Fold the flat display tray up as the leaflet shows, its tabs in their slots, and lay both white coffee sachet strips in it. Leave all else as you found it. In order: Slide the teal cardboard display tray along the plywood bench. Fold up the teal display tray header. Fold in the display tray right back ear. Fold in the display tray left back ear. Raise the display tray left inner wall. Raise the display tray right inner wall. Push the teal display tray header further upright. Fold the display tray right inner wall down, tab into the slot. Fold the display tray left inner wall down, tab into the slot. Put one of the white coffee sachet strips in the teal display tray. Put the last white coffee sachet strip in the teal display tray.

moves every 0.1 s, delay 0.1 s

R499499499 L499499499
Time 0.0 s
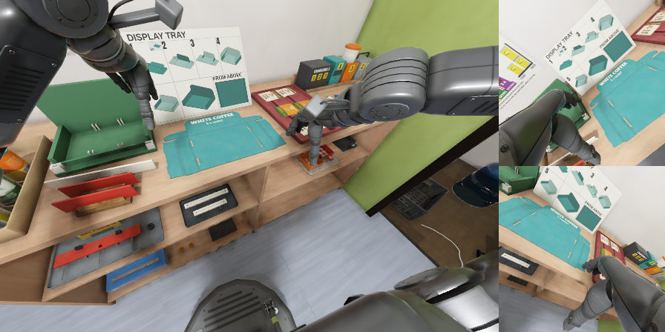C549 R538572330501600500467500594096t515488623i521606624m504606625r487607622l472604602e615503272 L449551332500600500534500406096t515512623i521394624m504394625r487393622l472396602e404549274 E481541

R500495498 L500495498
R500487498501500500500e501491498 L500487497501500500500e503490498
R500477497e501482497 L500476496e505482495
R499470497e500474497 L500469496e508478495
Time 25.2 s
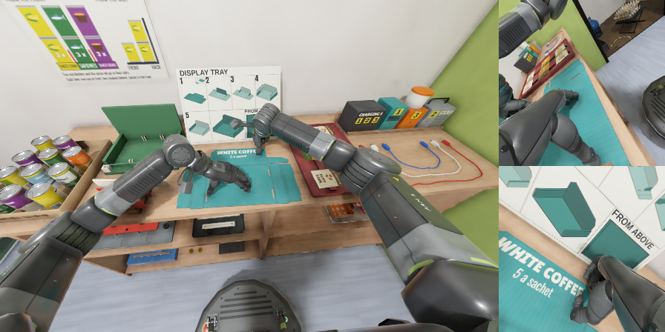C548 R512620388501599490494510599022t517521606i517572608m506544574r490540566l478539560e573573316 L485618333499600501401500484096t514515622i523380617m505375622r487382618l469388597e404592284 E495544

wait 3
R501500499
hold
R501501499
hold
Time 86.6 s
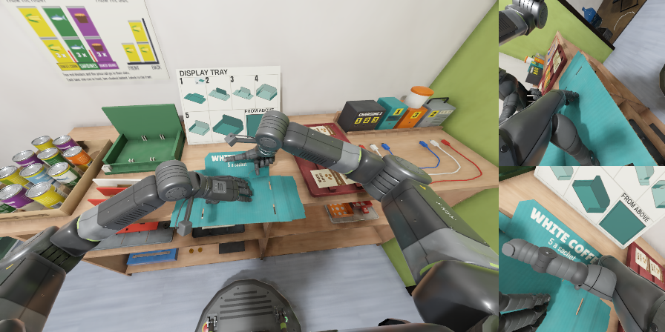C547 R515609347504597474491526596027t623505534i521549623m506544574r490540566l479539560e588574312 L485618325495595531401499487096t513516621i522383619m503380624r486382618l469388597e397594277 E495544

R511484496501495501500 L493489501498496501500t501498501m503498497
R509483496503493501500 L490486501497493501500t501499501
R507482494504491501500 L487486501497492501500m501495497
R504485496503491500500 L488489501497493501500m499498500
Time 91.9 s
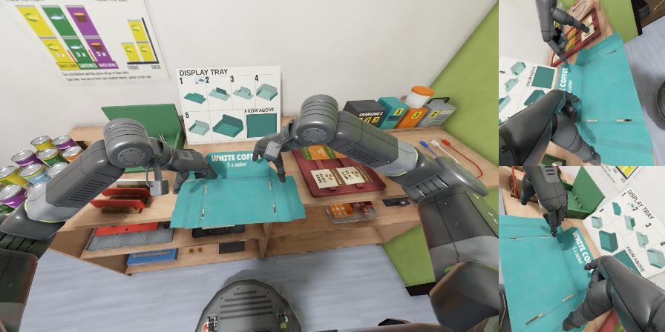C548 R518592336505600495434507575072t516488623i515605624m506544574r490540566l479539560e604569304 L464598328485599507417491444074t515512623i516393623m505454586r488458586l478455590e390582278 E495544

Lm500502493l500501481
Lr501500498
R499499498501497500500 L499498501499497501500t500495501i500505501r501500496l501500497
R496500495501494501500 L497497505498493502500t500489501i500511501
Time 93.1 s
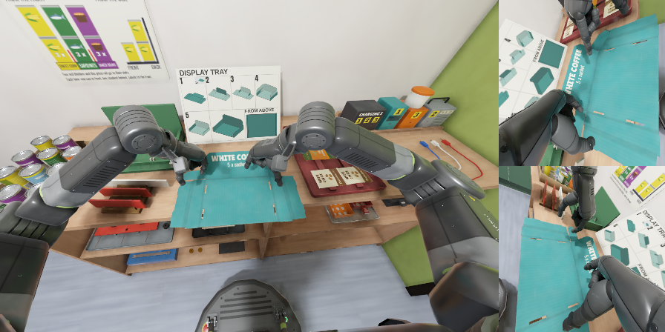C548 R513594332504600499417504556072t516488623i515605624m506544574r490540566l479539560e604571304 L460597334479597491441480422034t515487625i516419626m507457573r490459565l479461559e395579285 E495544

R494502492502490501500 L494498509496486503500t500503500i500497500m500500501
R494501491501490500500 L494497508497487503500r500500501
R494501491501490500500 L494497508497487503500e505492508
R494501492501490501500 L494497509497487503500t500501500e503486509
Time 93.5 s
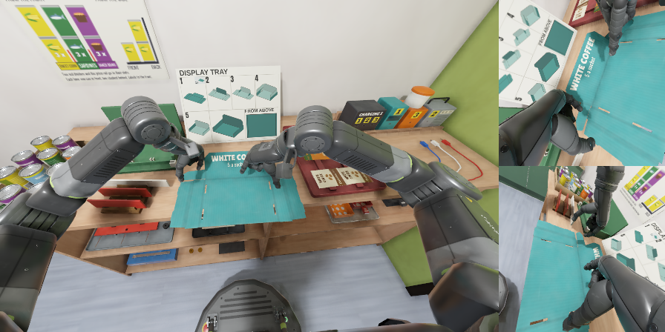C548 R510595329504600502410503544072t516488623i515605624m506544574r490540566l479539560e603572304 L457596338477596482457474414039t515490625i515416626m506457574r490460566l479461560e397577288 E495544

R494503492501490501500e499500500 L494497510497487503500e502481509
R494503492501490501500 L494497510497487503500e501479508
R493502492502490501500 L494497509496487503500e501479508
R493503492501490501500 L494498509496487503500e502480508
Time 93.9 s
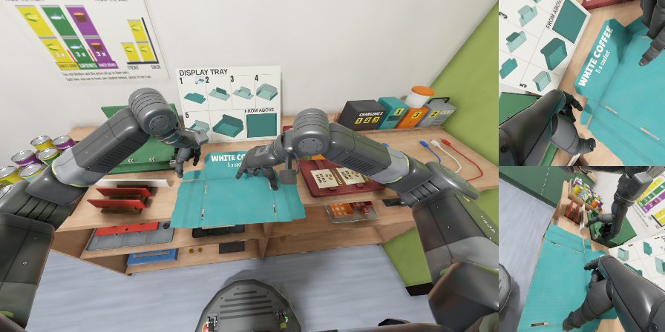C548 R508596326502600504405501532072t516488623i515605624m506544574r490540566l479539560e602573304 L455596341478594473474468409040t515491625i515416626m506457574r490460566l479461560e398569291 E495544

R493504493502490500500 L493498509497487503500e504484507
R493506494502490500500 L493498509497487502500e504486506
R493511495502490500500 L493503509497488502500e503488505
R493517498502490500500 L494510509497490501500e503493504
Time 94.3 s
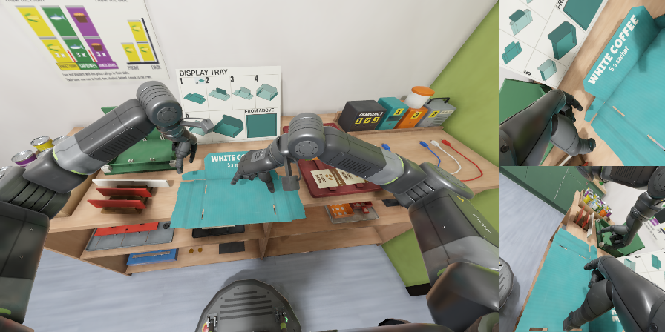C548 R505599324501600507402500518072t516488623i515605624m506544574r490540566l479539560e601575304 L452596345480591465491463408040t515491625i515416626m506457574r490460566l479461560e399563294 E495544

R492520500502490500500 L494514509497491501500e503499502
R492521500502490500500 L493516508497492500500
R492520499502491500500 L494518505498493500500
R494520499502492500500 L495519502499495500500
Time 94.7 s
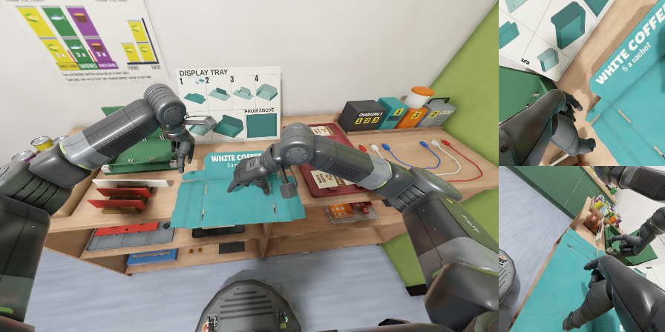C548 R502607324500600509400500505072t516488623i515605624m506544574r490540566l479539560e598579304 L450601348484590459503458409040t515491625i515416626m506457574r490460566l479461560e400564294 E495544

R496521500502494500500 L497518499499497500500
R498522499 L498517496
R499519499 L499514495
R500510499
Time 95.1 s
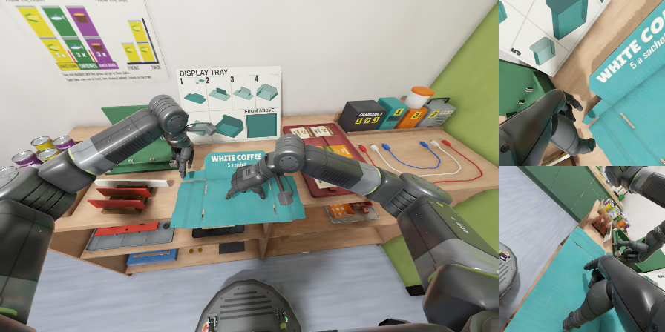C548 R500615324500599511400500498072t516488623i515605624m506544574r490540566l479539560e598583302 L449609348486589457506457410040t515491625i515416626m506457574r490460566l479461560e400568293 E495544

hold
L500500499
hold
hold
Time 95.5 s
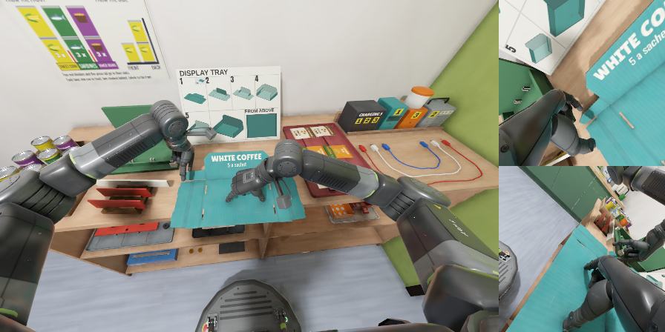C548 R500617324500599511400500498072t516488623i515605624m506544574r490540566l479539560e598583302 L448610348485589457506457410040t515491625i515416626m506457574r490460566l479461560e400568293 E495544

R500502499
R500505499
R500507499
R500507499
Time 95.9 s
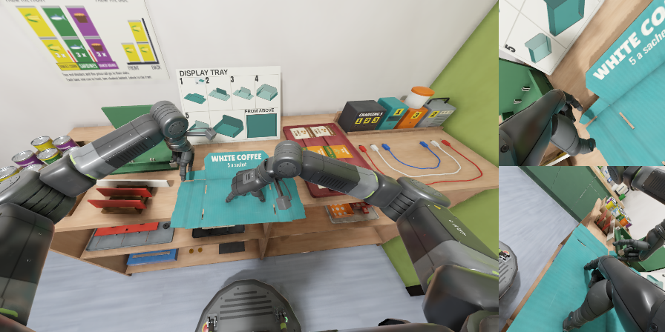C548 R500618324500599511400500498072t515487623i515606624m506544574r490540566l479539560e598584302 L448610347485589457506457410040t515491625i515416626m506457574r490460566l479461560e400568293 E495544

R501508499
R501508499
hold
Rt500502501i501500500
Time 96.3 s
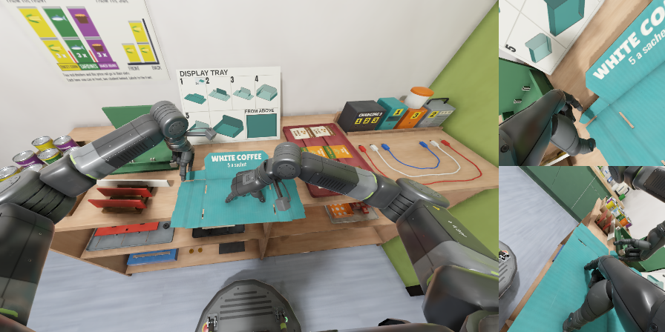C547 R500619325500599512400500498073t515486622i514606624m506544574r490540566l479539560e598584302 L448610348485589457506457410040t515491625i515416626m506457574r490460566l479461560e400568293 E495544

hold
Rt500503501
Rt501503501
Ri502500500
Rt501504501
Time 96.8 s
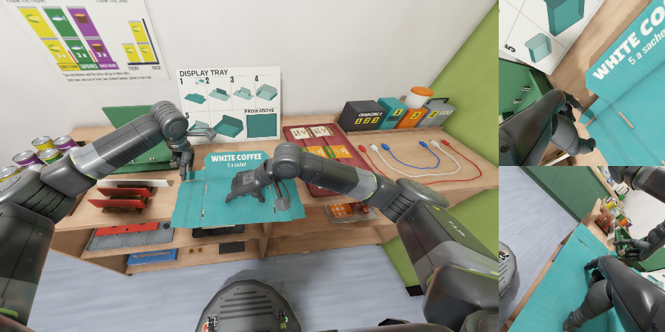C547 R500619325499599512400500498074t515486622i515606623m506544574r490540566l479539560e598584302 L448610348485589457506457410040t515491625i515416626m506457574r490460566l479461560e400568293 E495544

hold
hold
hold
R501508499t501505502i502498501
hold
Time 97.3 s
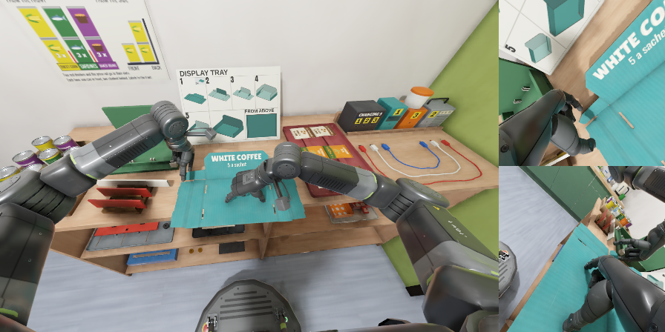C548 R500619325500599512400500498074t515486622i515607623m506544574r490540566l479539560e598584302 L448610348485589457506457410040t515491625i515416626m506457574r490460566l479461560e400568293 E495544

hold
Rt501506502i502497501 L500499500
Ri501496501
Ri501495502
Ri501493502
Ri501491503
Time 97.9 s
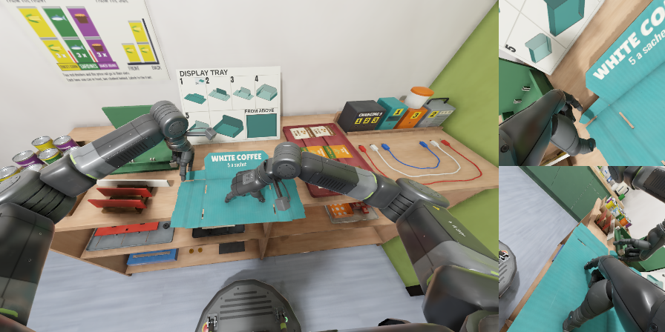C548 R500619325499599512400499498073t515486623i515605624m506544574r490540566l479539560e598584302 L448610348485589457506457410040t515491625i515416626m506457574r490460566l479461560e400568293 E495544

Rt501506502i501491503
Ri501489503
Rt501507502
Rt501508502i502489503
Ri502488503
Ri502487503
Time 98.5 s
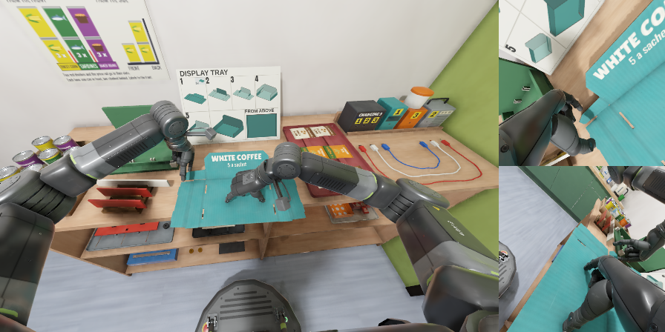C548 R500619325499599512400499498074t515486622i515604624m506544574r490540566l479539560e598584302 L448610348485589457506457410040t515491625i515416626m506457574r490460566l479461560e400568293 E495544

Rt501510503 L501502497
L501505494
Rt501511503 L500507492
L500505492
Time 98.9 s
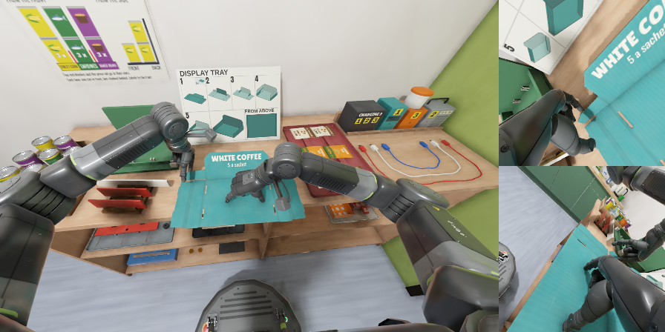C548 R500619325499599512400499498073t515486622i515604624m506544574r490540566l479539560e598584302 L448612346485589457506457410040t515491625i515416626m506457574r490460566l479461560e399569292 E495544

L500501490
Rt500509502i501487503 L501495488500499498500
Rt500508502 L502491486500498497500
Rt500507501 L503489485500498497500
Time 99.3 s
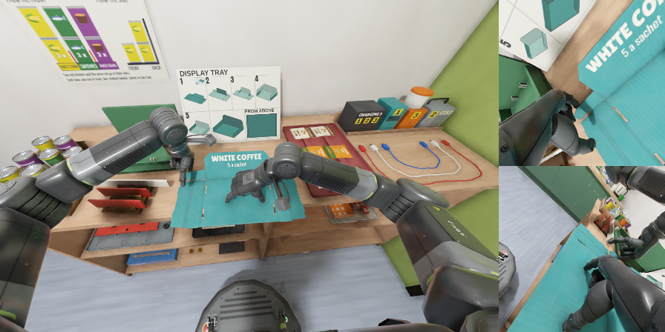C548 R500619325499599512400499498073t515486622i515604624m506544574r490540566l479539560e598584302 L449612343487589457506457410040t515491625i515416626m506457574r490460566l479461560e396570290 E495544

L504489486499498497500
L506489487499499497500
Rt500506501 L508490488499499496500i500501499
L509491489499499496500
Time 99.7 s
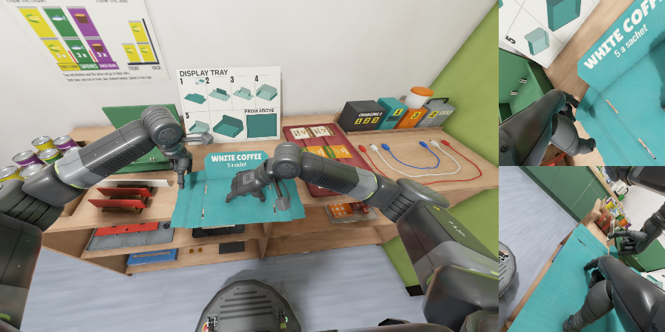C547 R500618325499599512400499498073t515486622i515604624m506544574r490540566l479539560e598584302 L450608337492590456506457410040t515491625i515415626m506457574r490460566l479461560e395569289 E495544

L511492490499498497500
L513493491499498497500i499501500
L514493493500498497500
L514494495500498496500e503498504
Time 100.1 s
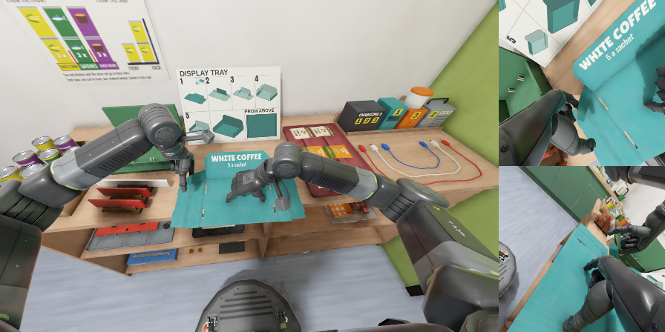C547 R500618325499599512400499498073t515486622i515604624m506544574r490540566l479539560e598584302 L455605333497589455506456411040t515491625i515415625m506457574r490460566l479461560e395570289 E495544

Ri502487503 L515495496499499496500
L516496497499499497500
L517496499500499498500
Rt501506501 L518498501i501501501e509496508
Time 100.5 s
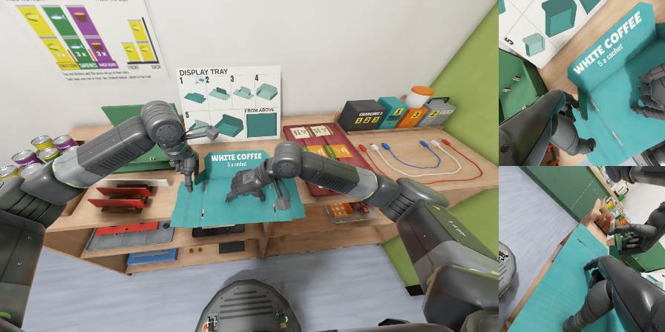C548 R495621321499599512400499500072t515486622i515604624m506544574r490540566l479539560e593587297 L456606329501589455505455411040t515491625i514416625m506457574r490460566l479461560e392572289 E495544

L517499502501500499500e507490508
L516500502e507491508
L515502503502500500500e508496507
L516503505i501500500
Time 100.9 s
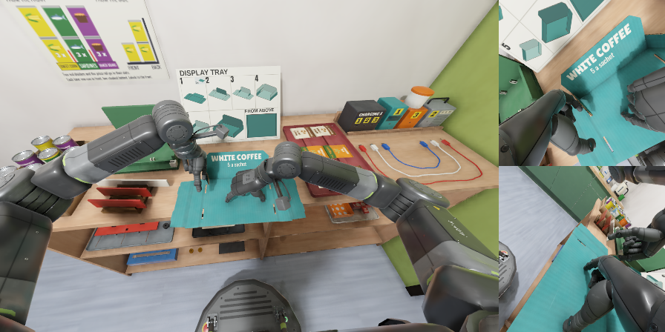C548 R500618325499599512400499498072t515486622i515604624m506544574r490540566l479539560e598584302 L467603332503590456506456411039t515491625i515416626m506457574r490460566l479461560e401566295 E495544

L514504506
L512504506501500500500
L509505507
L509505508502500500500i500499499
